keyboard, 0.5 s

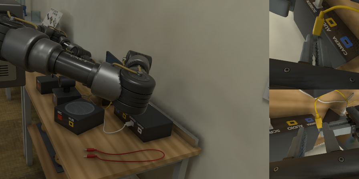R -19 485 1068, -21 76 61, -78 -51 37, 31. L -25 510 1141, 78 51 -37, -30 81 50, 7. Base. Camera 635, 4 38 92, 99 -12 0

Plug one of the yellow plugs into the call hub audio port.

L> d1 r1 w1 x7
